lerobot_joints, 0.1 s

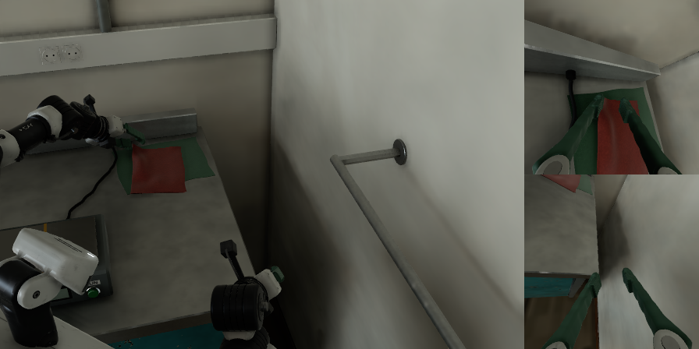R joints 82 20 -61 133 44 -106 -31, 602 -77 997, 77 23 -60, 60 -59 54, 44. L joints 129 36 -119 37 -26 14 -33, 947 549 931, 75 -2 -66, 39 -79 47, 31. Torso joints 328. Camera -129 -471 1878, 70 39 -59, 49 -87 2
{"right_j1.pos": 82.3, "right_j2.pos": 19.8, "right_j3.pos": -61.2, "right_j4.pos": 133.2, "right_j5.pos": 44.0, "right_j6.pos": -106.3, "right_j7.pos": -30.8, "right_grip.pos": 35, "left_j1.pos": 129.5, "left_j2.pos": 36.0, "left_j3.pos": -118.5, "left_j4.pos": 36.5, "left_j5.pos": -26.2, "left_j6.pos": 14.4, "left_j7.pos": -33.5, "left_grip.pos": 25, "t1.pos": 327.7}

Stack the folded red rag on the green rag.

{"right_j1.pos": 82.4, "right_j2.pos": 19.8, "right_j3.pos": -61.2, "right_j4.pos": 133.2, "right_j5.pos": 43.9, "right_j6.pos": -106.4, "right_j7.pos": -30.7, "right_grip.pos": 35, "left_j1.pos": 132.9, "left_j2.pos": 38.6, "left_j3.pos": -119.8, "left_j4.pos": 42.3, "left_j5.pos": -27.9, "left_j6.pos": 12.7, "left_j7.pos": -33.0, "left_grip.pos": 31, "t1.pos": 327.2}
